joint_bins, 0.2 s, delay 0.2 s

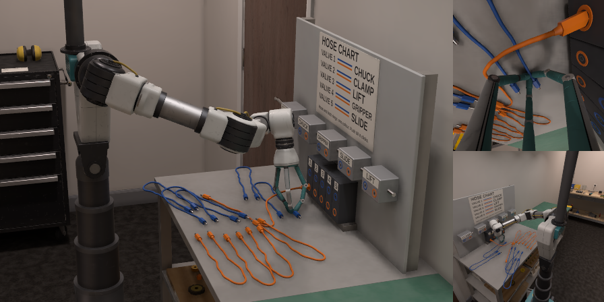R joints 69 24 -91 85 62 -92 119, 615 -139 11, 3 -27 -96, 57 -78 24, 3, tips 0 -2 198, 11 9 197, -5 5 198. Torso joints 457. Base. Camera -233 -2191 1025, 28 90 -34, 96 -29 1

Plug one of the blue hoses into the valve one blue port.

128 128 128 128 128 128 128 0 128 127 127 128 128 128 128 128 128 128 128 128 128
